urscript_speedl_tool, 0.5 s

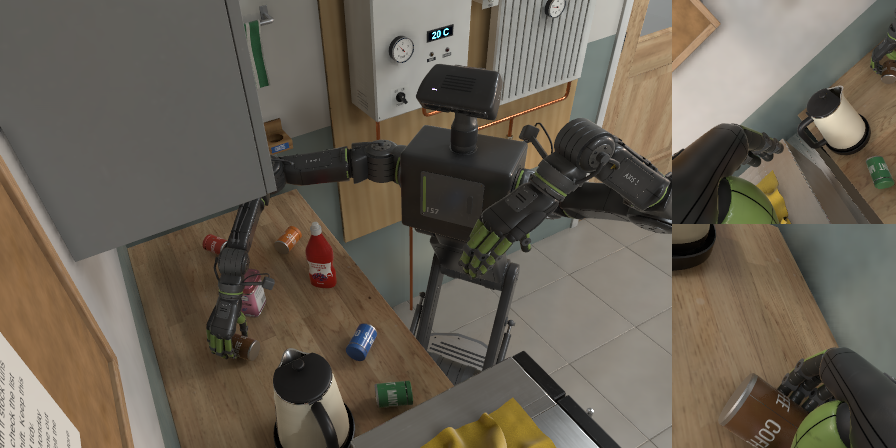R -351 1054 852, 3 100 6, -37 6 -93, 47, tips 16 14 124, 21 76 125, 4 76 125, -13 76 122, -28 89 109. L 214 616 656, -6 100 -1, 94 7 33, 96, tips 15 12 123, 21 -106 124, 4 -106 125, -13 -107 122, -28 -104 102. Base. Camera 2002, -6 62 78, 100 9 0

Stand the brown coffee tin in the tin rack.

speedl(in_tool([-0.002, -0.014, -0.153, 0.00, 0.00, 0.00]), a=5) # right
rq_move(169) # right
set_thumb([0.000, 0.000, 0.000]) # right
set_index([0.000, -0.002, -0.001]) # right
set_middle([0.000, -0.002, -0.001]) # right
set_ring([0.000, 0.000, 0.000]) # right
set_little([0.000, -0.001, 0.002]) # right
speedl(in_tool([0.000, 0.000, 0.000, 0.00, 0.00, 0.00]), a=5) # left
rq_move(0) # left
set_thumb([0.000, 0.000, 0.000]) # left
set_index([0.000, 0.000, 0.000]) # left
set_middle([0.000, 0.000, 0.000]) # left
set_ring([0.000, 0.000, 0.000]) # left
set_little([0.000, 0.000, 0.000]) # left
set_base([0.000, 0.000, 0.000])
